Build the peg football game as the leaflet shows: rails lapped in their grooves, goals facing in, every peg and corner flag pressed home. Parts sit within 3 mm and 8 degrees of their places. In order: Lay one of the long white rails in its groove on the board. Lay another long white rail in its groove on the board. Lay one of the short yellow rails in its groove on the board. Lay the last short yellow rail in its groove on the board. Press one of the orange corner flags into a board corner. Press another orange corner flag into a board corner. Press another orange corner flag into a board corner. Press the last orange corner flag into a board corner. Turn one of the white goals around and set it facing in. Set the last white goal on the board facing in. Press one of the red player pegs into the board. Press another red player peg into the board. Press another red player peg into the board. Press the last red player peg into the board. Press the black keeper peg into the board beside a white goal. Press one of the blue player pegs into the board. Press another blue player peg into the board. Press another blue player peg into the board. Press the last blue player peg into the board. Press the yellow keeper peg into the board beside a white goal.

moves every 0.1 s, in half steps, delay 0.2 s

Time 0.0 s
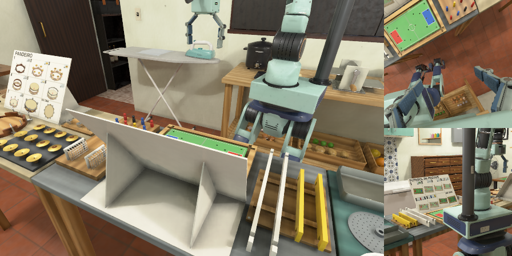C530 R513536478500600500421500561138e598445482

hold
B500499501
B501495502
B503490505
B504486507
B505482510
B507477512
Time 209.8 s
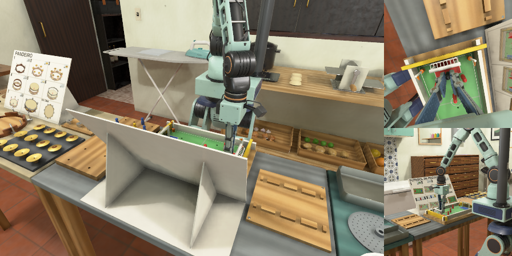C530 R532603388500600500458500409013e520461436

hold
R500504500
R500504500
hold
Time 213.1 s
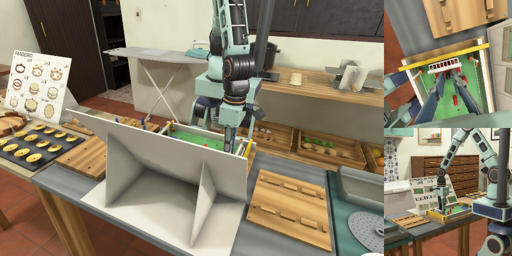C530 R532604388500600499458499409022e520461436

R484444509
R467442515
R444462526
R426488536502500499504
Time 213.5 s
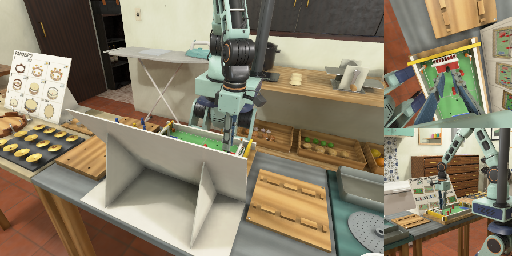C530 R528592390500600499458499409022e520455446

R420500545
R419498548
R420502549
R418506546
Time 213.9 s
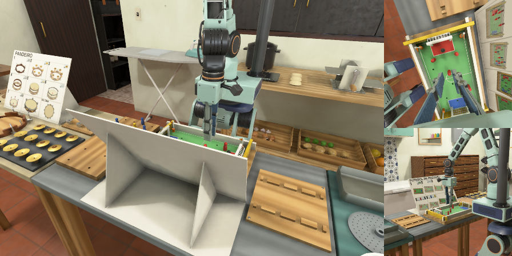C530 R511590399501600499458500409026e515452454

R417506544
R415502545
R416502547
R420504545
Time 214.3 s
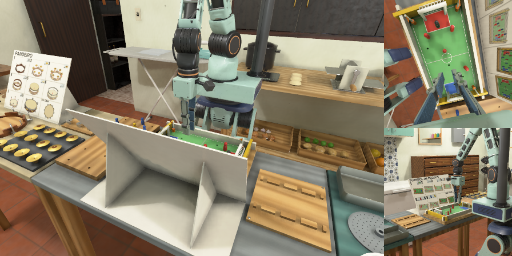C530 R493591409501600499458500409026e509452460

R421502547
R421498547
R420496545
R420498542
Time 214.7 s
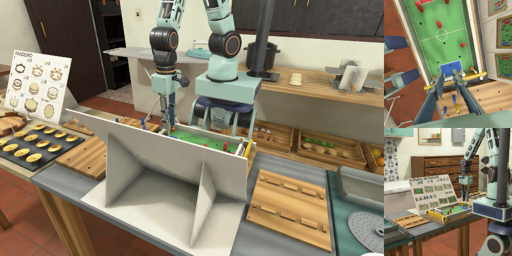C530 R476591418501600499458500409026e503453465

R419498543
R423502543
R437526535
R458554523
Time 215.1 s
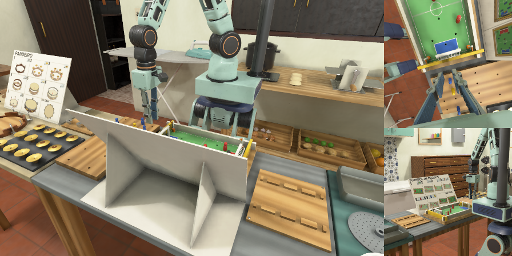C530 R458591428501600499458500409026e497455469

R480560509
R495552503
R501538502
R502524499
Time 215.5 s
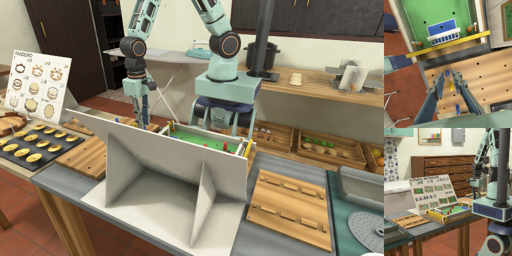C530 R453603431501600500458500409026e487461467

R500510500
hold
hold
hold
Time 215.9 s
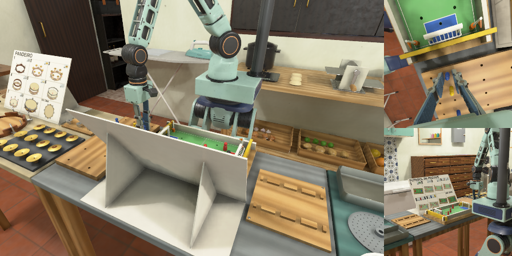C530 R453606431501600500458500409026e485462465

R501502502500500500495
R500504504500500500474
hold
hold
hold
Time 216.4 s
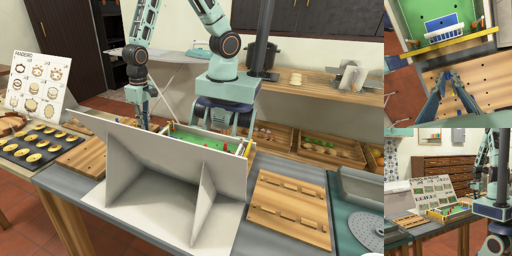C530 R453606431501600500458500409013e485463465

hold
hold
R500492500
R498482501
R500466500
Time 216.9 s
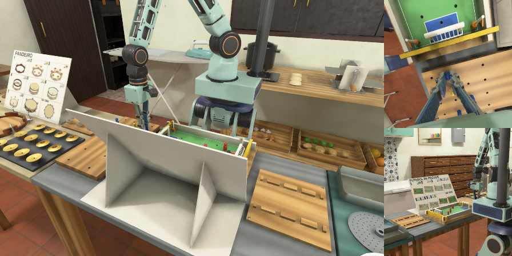C530 R453606431501600500458500409013e485462465

R501452497
R505434497
R513428495
R543448486500500500500
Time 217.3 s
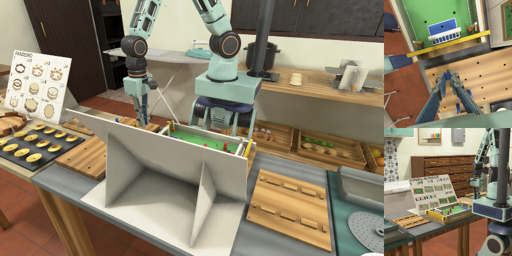C530 R453596431500600500458500409013e492457469

R570478477
R584496474
R588502471
R589504473
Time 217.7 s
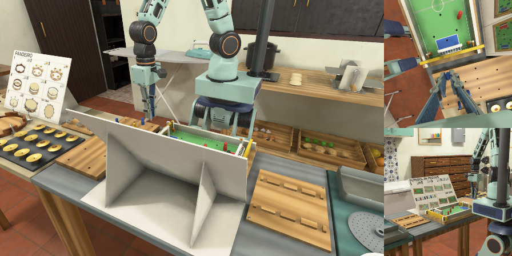C530 R466588427499600500458499409013e503452470

R590504472
R585500471
R584498469
R582498470
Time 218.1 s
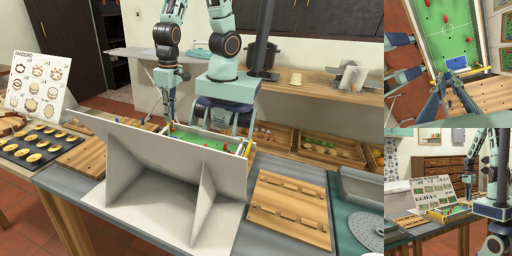C530 R485589421499600500457499409013e511449468

R582500470
R586500473
R586498473
R585498471
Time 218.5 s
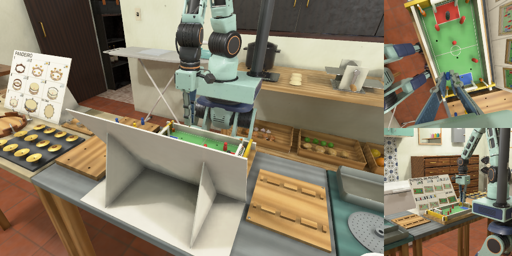C530 R503589415499600500458500409013e518448466

R580502471
R568520474
R553540480
R529552490
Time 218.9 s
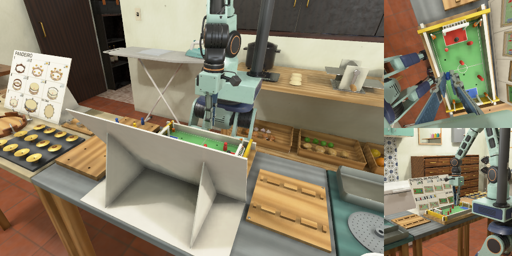C530 R520590410499600500458500409013e521449461

R508552498
R500540500
R502526499
hold
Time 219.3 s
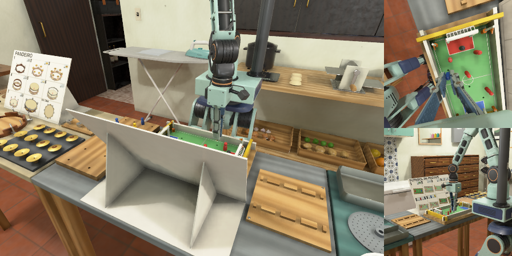C530 R524600408500600500458500409013e518454450

R500502500
hold
hold
R500502500
R499504498
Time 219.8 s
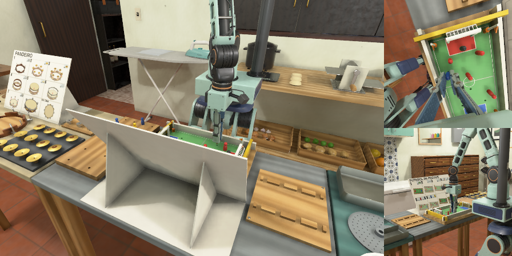C530 R524602408500600500458500409013e518454448

hold
hold
hold
R502502499
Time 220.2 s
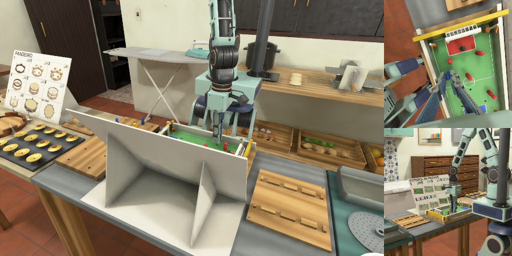C530 R524602408500600499458500409013e518455448

hold
R500502500
R500502500
R500502500
hold
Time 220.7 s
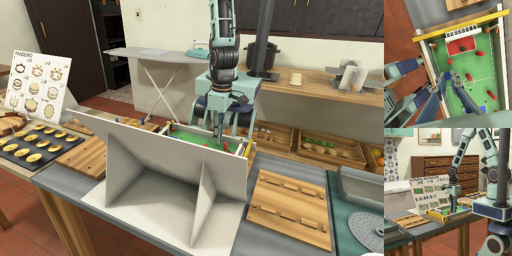C530 R524603408500600499458500409013e518455447

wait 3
R500502500
hold
hold
R500502500
hold
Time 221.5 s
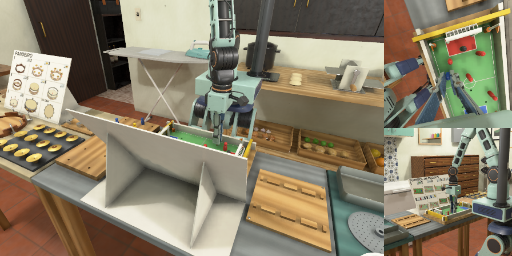C530 R524603408500600500458500409013e517455447

R500504500
R500504500
R500504500
R500504500
R500504500
R498506501
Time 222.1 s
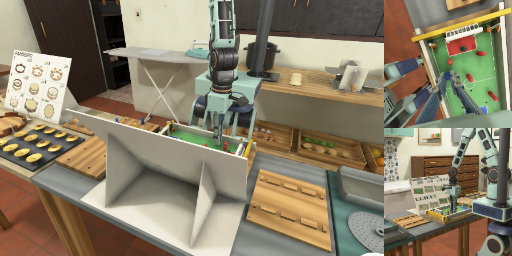C530 R524604408500600499458500409013e518455446

hold
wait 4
R497506499
R497508499
R499508498
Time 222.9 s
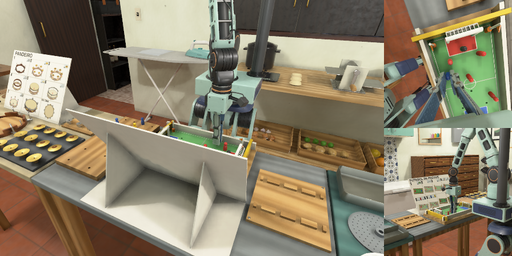C530 R524604408500600499458500409013e517456446

R499510498
R499510498
R499510498
R499510498
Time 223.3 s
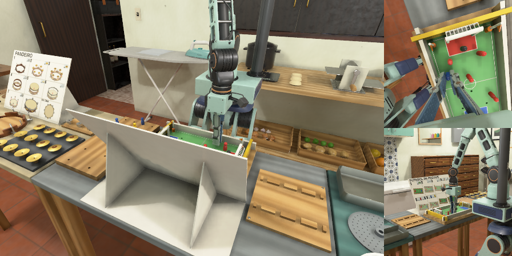C530 R524605408500600500458500409013e517456445

R499510498
R497510499
R497510499
hold
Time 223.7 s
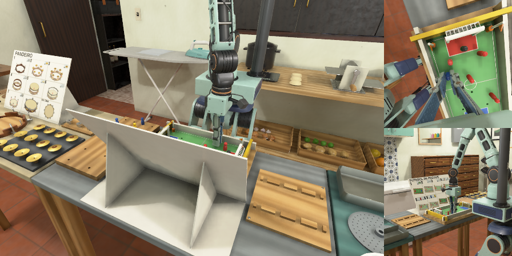C530 R524606408500600499458500409013e517456444

R497510499
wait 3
R499504498
R498500497500500500514
R498500497500500500509
hold
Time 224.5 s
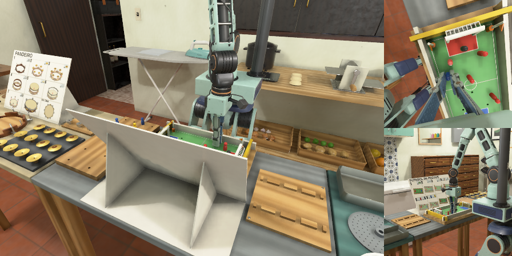C530 R524606408500600500458500409013e517457444

hold
hold
hold
R501490502
R501480502
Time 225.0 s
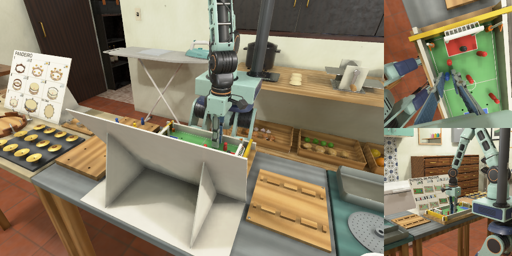C530 R524606407500600500458500409022e517457444

R498464501
R494450501
R478442510
R458444523
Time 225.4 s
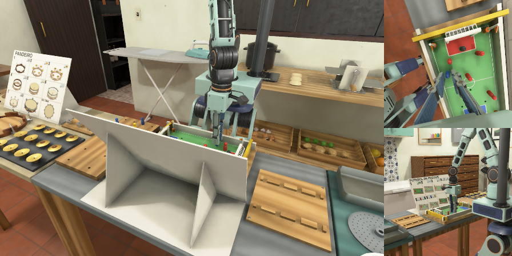C530 R524600408500600499458500409022e518453452

R434468537
R418492546500500500504
R412502547
R413500549
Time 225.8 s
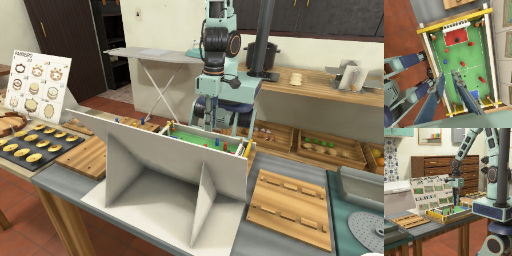C530 R513591413500600499458499409022e518449464

R415500548
R415502548
R414504546
R411502546
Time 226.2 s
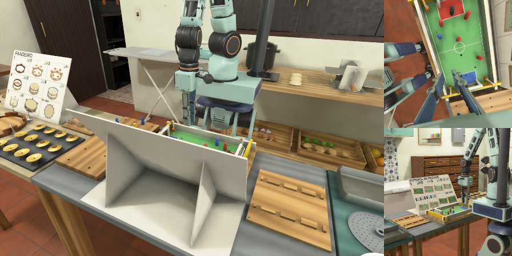C530 R494591423501600499458499409026e513449469

R412500547
R415500548
R415498545
R415498545
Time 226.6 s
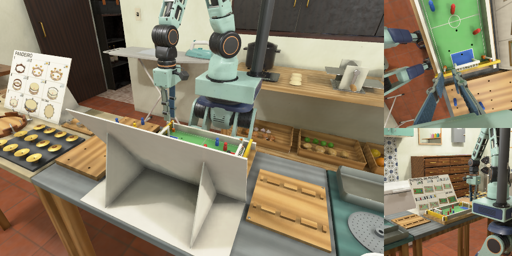C530 R475591433501600499458499409026e506450473

R417500544
R420506545
R432524538
R447544529
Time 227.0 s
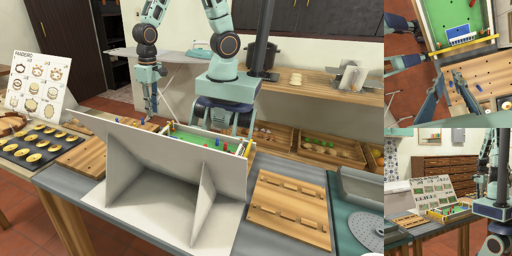C530 R456591443501600499458499409026e498453477

R472556516
R495558503
R503546498501500502500
R503528498
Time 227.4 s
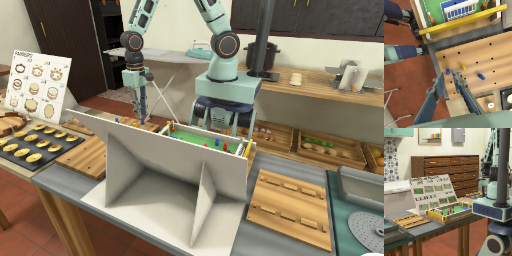C530 R447601448501600499458499409026e486460476

R502512499
hold
hold
hold
